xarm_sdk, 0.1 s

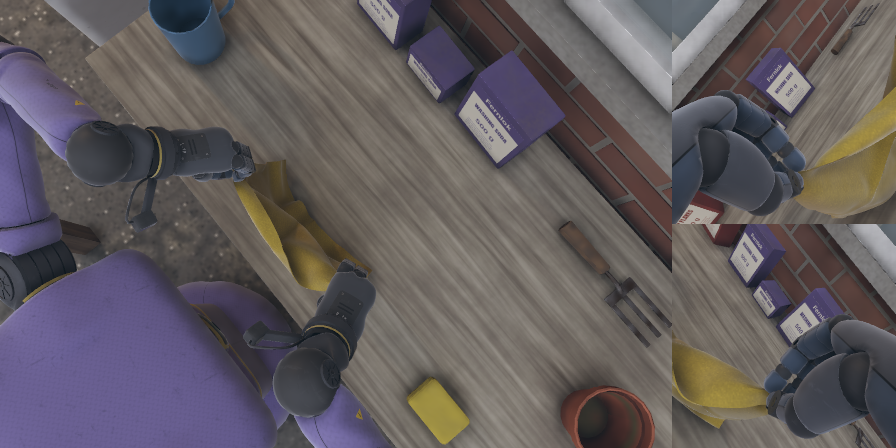R 480 -81 265, 3 1 -100, 94 34 4, 0, tips 18 36 103, 26 47 105, 7 47 105. L 467 151 267, 11 -5 -99, -92 37 -12, 0, tips 17 -33 105, 26 -45 106, 7 -46 106. Camera 472 -88 1041, 8 11 -99, 77 -64 -1
right.set_servo_cartesian([480.0, -81.4, 264.5, 178.0, -0.1, 110.1])
right.set_gripper_position(0)
right.move_thumb(17.5, 36.3, 103.3)
right.move_index(26.3, 47.4, 104.7)
right.move_middle(7.2, 47.4, 104.7)
left.set_servo_cartesian([466.7, 150.8, 266.7, -173.2, -0.2, -112.0])
left.set_gripper_position(0)
left.move_thumb(16.9, -33.1, 104.5)
left.move_index(26.3, -45.5, 105.7)
left.move_middle(7.2, -45.5, 105.7)

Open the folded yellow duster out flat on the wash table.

right.set_servo_cartesian([455.8, -83.7, 292.4, 177.7, 0.3, 101.1])
right.move_thumb(17.7, 38.1, 102.1)
right.move_index(26.3, 44.5, 103.7)
right.move_middle(7.2, 47.5, 104.6)
left.set_servo_cartesian([446.5, 152.1, 293.5, -172.6, 0.1, -105.0])
left.move_thumb(17.2, -38.9, 102.6)
left.move_index(26.3, -40.6, 103.7)
left.move_middle(7.2, -43.8, 104.8)
